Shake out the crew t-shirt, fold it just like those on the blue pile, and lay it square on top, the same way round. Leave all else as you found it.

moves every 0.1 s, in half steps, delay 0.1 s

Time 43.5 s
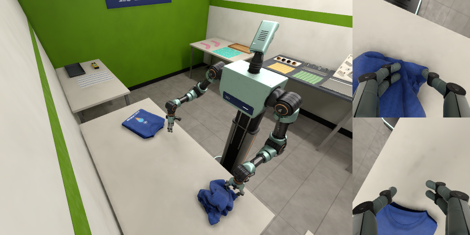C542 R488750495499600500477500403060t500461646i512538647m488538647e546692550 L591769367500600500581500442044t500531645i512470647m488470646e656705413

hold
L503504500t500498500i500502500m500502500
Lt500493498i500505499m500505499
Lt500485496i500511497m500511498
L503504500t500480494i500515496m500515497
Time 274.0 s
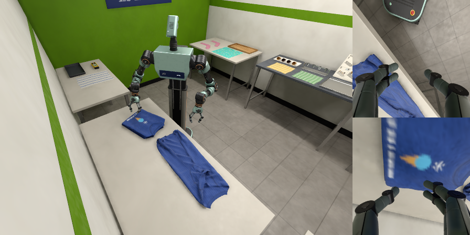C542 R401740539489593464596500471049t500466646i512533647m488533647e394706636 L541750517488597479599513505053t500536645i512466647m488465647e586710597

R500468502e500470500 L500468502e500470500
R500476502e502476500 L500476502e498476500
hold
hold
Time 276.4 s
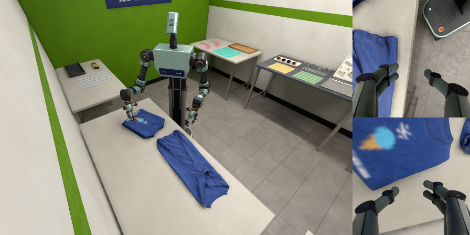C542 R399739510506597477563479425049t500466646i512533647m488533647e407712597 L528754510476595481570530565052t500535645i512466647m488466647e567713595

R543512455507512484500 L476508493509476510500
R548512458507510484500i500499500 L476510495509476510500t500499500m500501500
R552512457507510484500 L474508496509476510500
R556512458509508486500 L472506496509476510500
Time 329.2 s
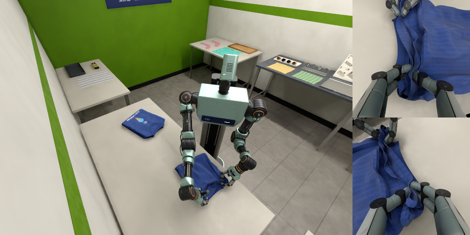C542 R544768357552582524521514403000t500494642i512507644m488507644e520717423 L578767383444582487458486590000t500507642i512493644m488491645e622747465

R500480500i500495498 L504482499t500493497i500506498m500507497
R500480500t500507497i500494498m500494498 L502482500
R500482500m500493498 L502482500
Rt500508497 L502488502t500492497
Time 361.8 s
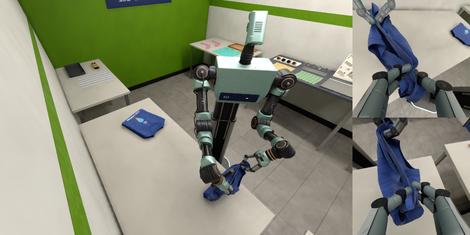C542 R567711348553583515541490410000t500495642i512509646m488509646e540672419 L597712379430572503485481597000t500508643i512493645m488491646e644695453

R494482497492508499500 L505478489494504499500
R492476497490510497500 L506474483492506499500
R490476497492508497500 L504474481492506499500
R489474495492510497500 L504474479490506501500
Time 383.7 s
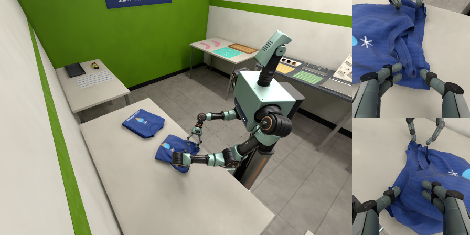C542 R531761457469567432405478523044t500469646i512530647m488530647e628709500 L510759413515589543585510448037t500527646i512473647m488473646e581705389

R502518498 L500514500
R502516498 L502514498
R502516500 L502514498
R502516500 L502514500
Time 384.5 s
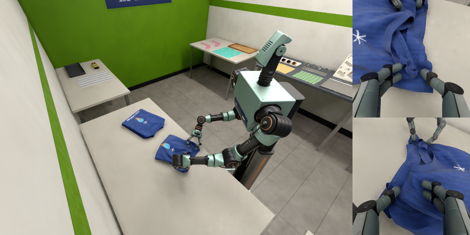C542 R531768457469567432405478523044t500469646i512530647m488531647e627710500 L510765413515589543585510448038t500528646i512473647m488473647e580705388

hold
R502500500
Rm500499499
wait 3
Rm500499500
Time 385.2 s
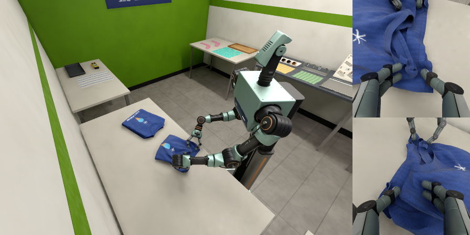C542 R531769457469567432405478522044t500469646i512530647m488530646e627710500 L510765413515589543585510448038t500528646i512473647m488473647e580705388

hold
hold
hold
hold
hold
Rm500499501
hold
hold
hold
hold
hold
hold
Rm500499499
hold
hold
hold
Rm500499500
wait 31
R502498500500500504500t500502500i500498500 L502498500498500500500t500497499i500502499m500502499
R504500500502500506500t500506499i500495499m500496500 Lt500491498i500506499m500506499
R506500500502500506500t500512497i500491498m500491498 L502498500500500502500t500484495i500512497m500512497
R506500498t500519494i500486496m500485496 Lt500477491i500518495m500517495
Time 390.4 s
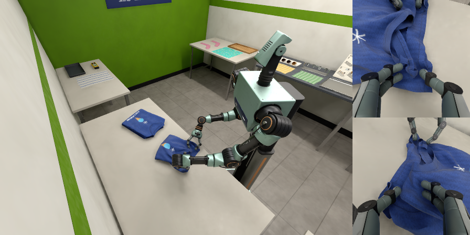C542 R532769457467566433406475522035t500474645i512526646m488528646e628709499 L510765413515589542585510448025t500520644i512478646m488478645e580705388

R506500498500500504500t500519494i500485496m500484496 L504500498t500478491i500519494m500518494
R506500498t500508498i500492499m500491499 L502500498500500502500t500488496i500512497m500511497
R506500498502500504500t500499502i500498501m500497501 L502498500502500502500t500499501i500504500m500504500
R504500498502500504500 L502498500502500502500t500502503i500501501m500501502
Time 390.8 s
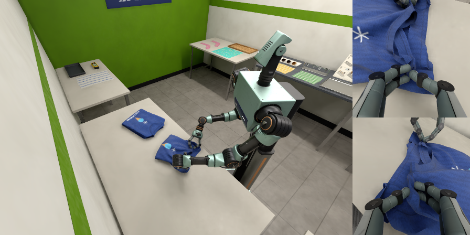C542 R532769457465566433406473522010t500488641i512514644m488517645e630709499 L510765413514589543585512448000t500505639i512491643m488491642e581705388

R506500498502500506500t500495503i500503502m500500501 L502498500502500502500t500505503i500498501m500498502
R506500498500500506500t500493503i500505502m500503501 L502498500502500504500t500509505i500495503m500495503
R506500498500500506500i500504502m500502502 L502498500t500511505i500492503m500493503
R506500500502502506500t500498501i500501501m500499501 L502498500502500504500t500508503i500495502m500495502
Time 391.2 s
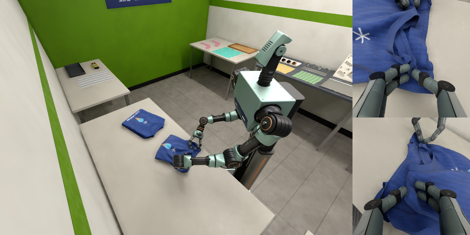C542 R533769457463565433407469522019t500482644i512517646m488519646e631709498 L510765413512589544585514448006t500511643i512488645m488488645e582705388

R506500500502500506500t500505498i500496499m500496499 Li500497501
R504500498502500508500t500514495i500489496m500489496 L502498498502500504500t500501500
R504500498502500508500t500523490i500482493m500481493 L502500498502500504500t500494498i500504499m500504499
R506500498504500510500t500524488i500481492m500479491 L502500500502500504500t500486495i500510497m500510497
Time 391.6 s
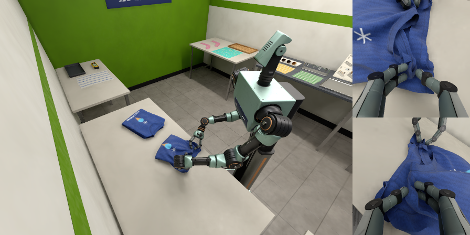C542 R534769457459564434409465522008t500489642i512512644m488516645e633708498 L510765413510589545584516449015t500517645i512485646m488485646e583706388

R508500500504500510500t500518490i500485493m500481492 L502498500502500504500t500477489i500517493m500517493
R508500500503500512500t500517491i500486494m500483493 L502498500504500504500t500476487i500520491m500520491
R508500498503500514500i500485494 L502498498504500506500
R508500498503500516500m500483493 Lt500482490
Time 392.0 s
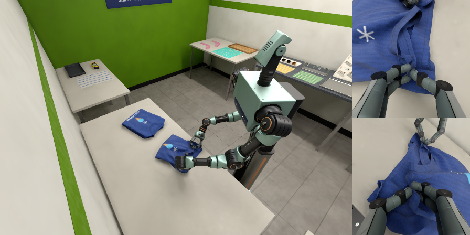C542 R535769457455562436412457521000t500495640i512508643m488510644e636707497 L510765413508588547584520449000t500505641i512492644m488493644e584706387

R506500498t500518490i500484493 Lt500482489i500517492m500516492
Rm500482492 Lt500481489i500518492
R504502500t500519489i500483492 L502500502
R504502500498500498500m500482492
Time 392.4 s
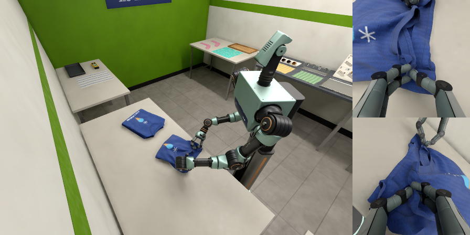C542 R535769456451560437415452520000t500495641i512507644m488509644e638706496 L510765413506588547583521449000t500505641i512492645m488493644e585707387

Li500518491m500517492
hold
Li500519491
Rt500519488i500482492
Lt500480488
hold
hold
Lm500517491
hold
Rt500520488
hold
Rm500482491
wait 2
R502490500500500496500 L498490502502500502500
R500478502498502492500 L496482502504498502500
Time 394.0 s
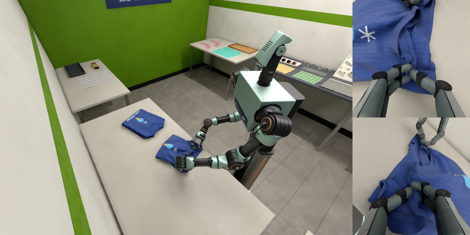C542 R535770456451560436414453521000t500495642i512507644m488509645e638706496 L510765413506588547583521449000t500505642i512492645m488493644e585707387

R498470502496502490500 L494478504
R496468504497502488500 L494480504504498500500
R496466504498502490500 L492478506
R496468504498504490500 L492478504504498500500
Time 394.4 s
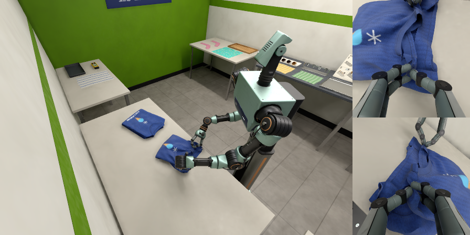C542 R535765457455562436412459522000t500495642i512507644m488508644e638706496 L509762414505587549584523450000t500505641i512492645m488494644e585707387

R498468502498504490500 L492478506
R496468502498502490500 L492478506504498502500
R494470506500502494500 L490476508
R490472510502504498500 L488476507504498502500
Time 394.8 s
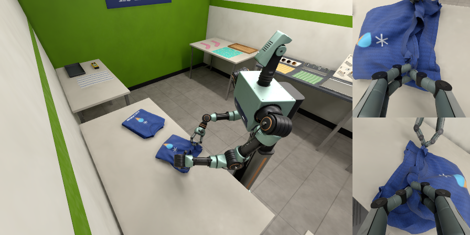C542 R534759457458565436410465525000t500495642i512507644m488508644e637707496 L507758415504586551584524452000t500505641i512492645m488494644e584706386

R487474511502506500500 L486474509504498504500
R485474511502506498500 L486474509504500504500
R485474513504506498500 L484474509504500504500
R485474511504506500500 L484474509504498504500
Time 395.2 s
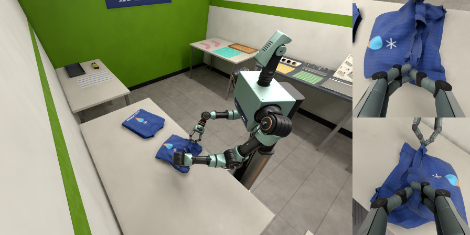C542 R531754460457566439410466527000t500495642i512507644m488508644e636707497 L503753417502585553584528453000t500505641i512492645m488494644e582705387

R485474511504506500500 L486474509504498504500
R485474511504506498500 L486472509504500504500
R487474511504504498500 L486474507504500504500
R487474511504504500500 L486474507504498504500
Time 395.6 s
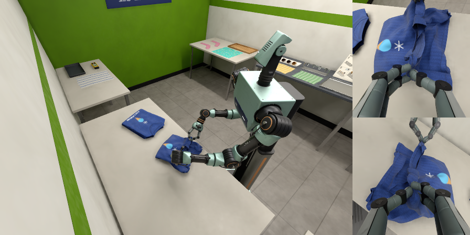C542 R528749462455568442411466530000t500495642i512507644m488508644e634708497 L500748419499583556584531455000t500505641i512492645m488494644e580704387

R487474511504506500500 L486474509504498502500
R488476509504506498500 L488476509504498502500
R492482506 L492484506504500502500
L498492502
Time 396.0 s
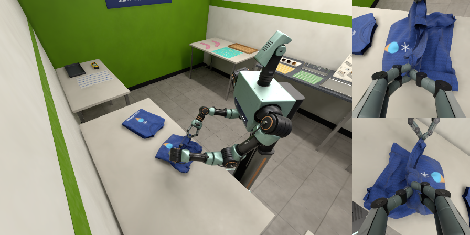C542 R525743465453570446412466532000t500495642i512507644m488508644e631709497 L496743421497581558583534457000t500505641i512492645m488494644e577703388

hold
hold
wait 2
R502498500
R502490500e500492502 L502490500e500492500
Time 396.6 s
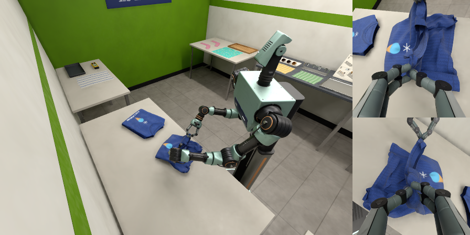C542 R525743465453570446412466532000t500495642i512507644m488508644e631709497 L496742421497581559583535457000t500505641i512492645m488494644e577703388

R502476500e500478502 L502476500e500476500
R502460500e500462502 L502458500e498462500
R502448500e498456502 L502448500e498456500
R502444500e498456500 L502444500e498454500
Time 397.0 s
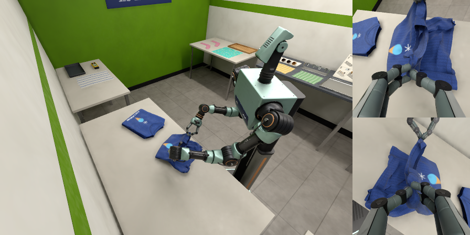C542 R525737465453570446412466533000t500495642i512507644m488508644e631705497 L496737421497581558583535457000t500505641i512492645m488493644e577699388

R502446500e498456500 L502446500e498454500
R502450500e500456500 L502450500e498454500
R502456500e500456502 L502456500e498456500
R502456500e500456502 L502456500e498456500
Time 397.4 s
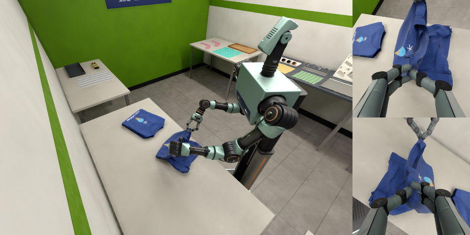C542 R524727465453570446412466533000t500495642i512507644m488508644e631695497 L496726421497581558583535457000t500505641i512492645m488493644e577690388

R502454500e500456500 L502454500e498454500
R502458500e500456500 L502456500e500456500
R502468500e502456502 L502466500e500456500
hold
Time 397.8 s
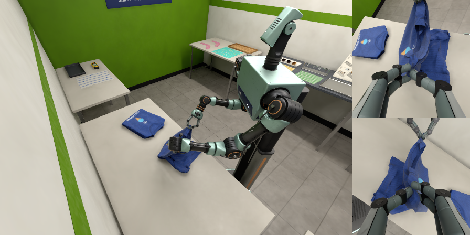C542 R524718465453570446412466532000t500495642i512507644m488508644e631684497 L496717421497581559583535457000t500505641i512492645m488493644e577679388

R502494500
hold
hold
hold
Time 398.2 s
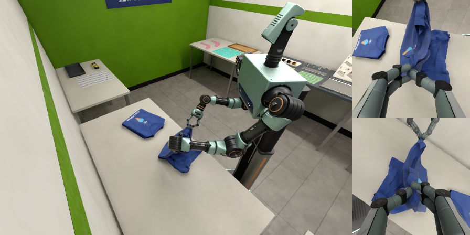C542 R524717465454570446412466532000t500495642i512507644m488508644e631683497 L496717421497581558583535457000t500505641i512492645m488493644e577678388

hold
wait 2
R496488504500500502500 L496488502500500502500
R490478506500498504500 L490478504502498506500
R486472507500496506500 L486470505502498508500
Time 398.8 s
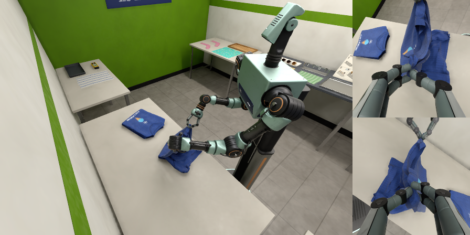C542 R523715465453570446412465532000t500495642i512507644m488508644e630683499 L495715421495581559583536457000t500505641i512492645m488493644e577677388

R484470509502496508500 L488472507502498506500
R482468509502496508500 L486468507502498506500
R482468509502494506500 L484468505502498508500
R482466509500494508500 L482466505502498510500
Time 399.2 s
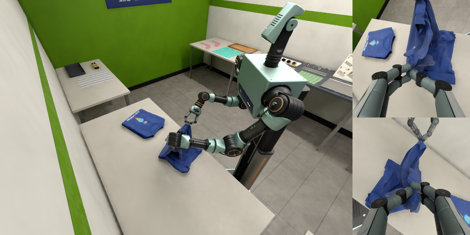C542 R519710467451568445413461529000t500495642i512507644m488508644e626684503 L491709423490580560581541459000t500505641i512492645m488494644e575676389

R479462511500494508500 L482464507504498510500
R479462511502496508500 L482460507504498510500i500519490
R477460511502496508500 L482460507504498510500
R480460509502494510500 L482458505504498510500
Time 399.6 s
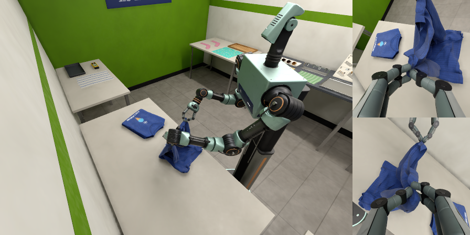C542 R515702470450566444414456526000t500495642i512507644m488508644e621685509 L487702424484578561579547461000t500505641i512492645m488494644e574675390

R480458509502494510500 L482458505504498510500
R480458509502494510500 L484458505502498510500
R480454509500494510500 L484456505504498510500
R482454509502494510500 L486456505504498510500
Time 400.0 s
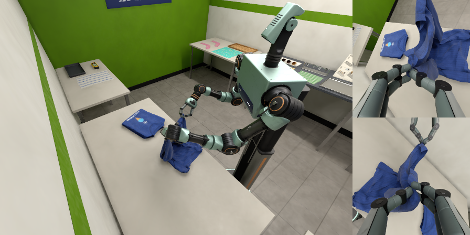C542 R510694471448563442416450521000t500495642i512507644m488508644e614685515 L483693425478575562576553463000t500504641i512492645m488494644e571674390

R482454507502494510500 L486454503503498512500
R484454505502492510500 L488454501503498512500
R486454503502492510500 L488452499503496512500
R488454503502494510500 L490454500503496512500
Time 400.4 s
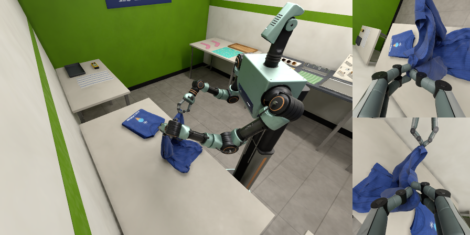C542 R506686473447560440418445517000t500495642i512507644m488508644e610684520 L480686426472572563573559465000t500504641i512492645m488494644e570673391

R488454503502494510500 L492454500503498512500
R490454502502492510500 L494454498503498512500
R492454500502492510500 L494456496504498510500
R494454500500494510500 L496456496504498510500
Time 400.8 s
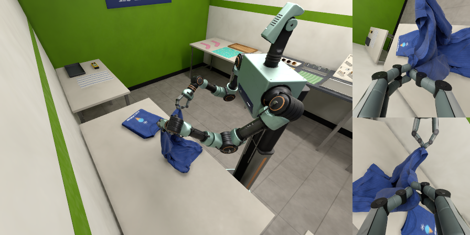C542 R503677473446557438422439512000t500495642i512507644m488508644e604682525 L477677426465568564568566468000t500504641i512492645m488494644e569673391

R494454500500494510500 L496456494503498512500
R496456498502494510500 L498456494503498512500
R498456498502494510500 L500458494504498510500
R498458496502494510500 L502458492502498510500
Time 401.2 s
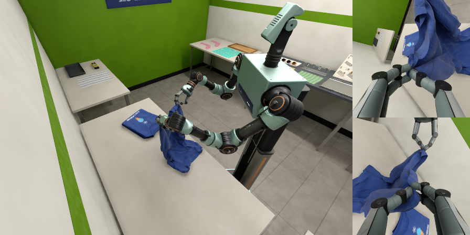C542 R502668473445554436426434509000t500495642i512507644m488508644e599681529 L476668425459563565563572470000t500504641i512492645m488494644e568672390

R498462496502494510500 L502460492502496510500
R500462496502494508500 L502462492504496510500
R502462496502494508500 L504464492504498508500
R502464496500496508500 L504466492502500508500
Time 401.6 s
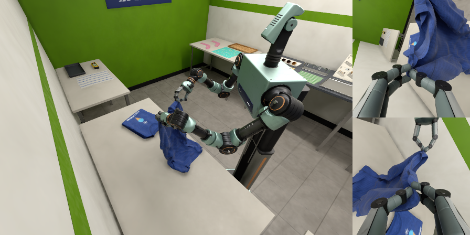C542 R501660473444551434430429505000t500495642i512507644m488508644e593679531 L476660424453559565559576473000t500504641i512492645m488494644e568672389

R500466494500496508500 L504466492502498508500
R502468494502496506500 L504470492504498508500
R502468496502496506500 L506470494504498508500
R502472496500496506500 L504472494502500508500
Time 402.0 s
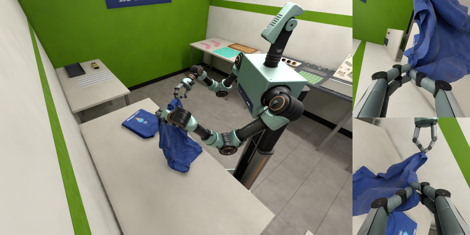C542 R501653472444548433433426502000t500495642i512507644m488508644e590677532 L476653422449555566554580475000t500504641i512492645m488494644e567672387

R502476496500496506500 L504474494502500506500
R504484498
L504492498
hold
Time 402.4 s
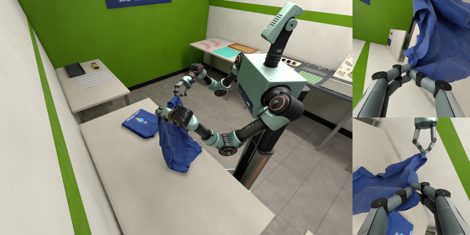C542 R501650471444547432435424501000t500495642i512507644m488508644e588676533 L476650422448553566552582476000t500504641i512492645m488494644e567671386

hold
L502498498
hold
hold
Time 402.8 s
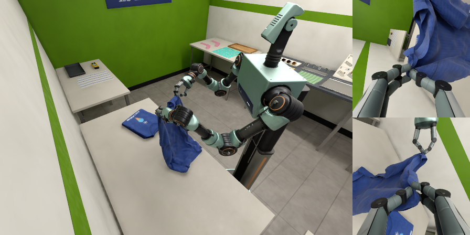C542 R501650471444547432435424501000t500495642i512507644m488508644e588676533 L476650422448553566552582476000t500504641i512492645m488494644e567671386

L502498496
hold
L504498498
hold
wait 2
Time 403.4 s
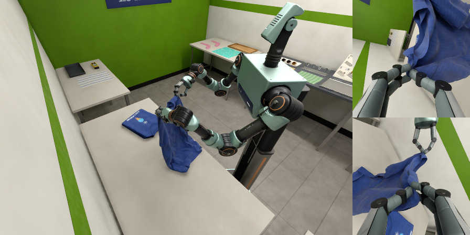C542 R501650471444547432435424501000t500495642i512507644m488508644e588676533 L476650421448553566552582476000t500504641i512492645m488494644e567671386

hold
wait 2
R502484498 L502486498
R502472498 L502472498500498502500
R502466498 L502466498
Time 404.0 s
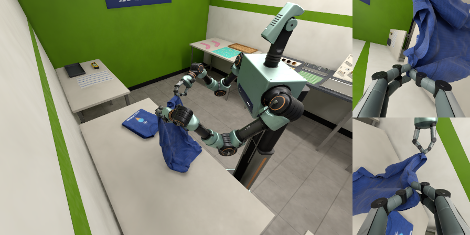C542 R501648471444547432435424501000t500495642i512507644m488508644e587676533 L476649421447553566552582476000t500504641i512492645m488494644e566671386

R502466500 L504466500
R502466500 L504466500
R502466498502498502500 L504464500
R502466498 L504468500
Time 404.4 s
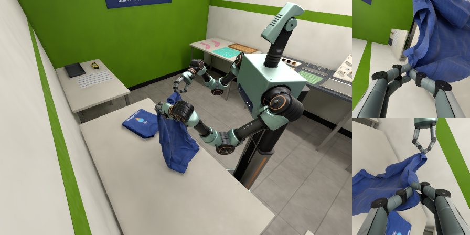C542 R501642471444547432435424501000t500495642i512507644m488508644e582674534 L476642421447553566552582476000t500504641i512492645m488494644e563669386

R502464498 L502466498
R504466498 L502466498
R504468498 L504468498
R502478498 L504480500
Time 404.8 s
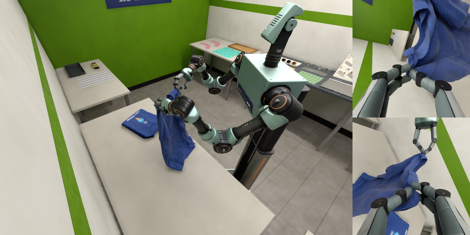C542 R501635471444547432435424500000t500495642i512507644m488508644e575671533 L476635421447553566552582476000t500504641i512492645m488494644e558665386

hold
hold
hold
hold
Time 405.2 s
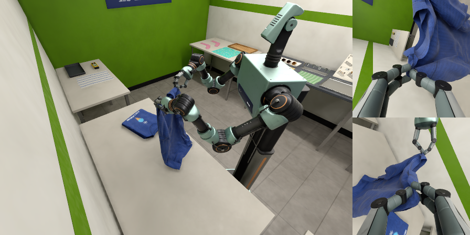C542 R500634471444547432436424500000t500495642i512507644m488508644e574671533 L476634422447553566552582476000t500504641i512492645m488494644e558664386

hold
R506500500 L504498498
hold
hold
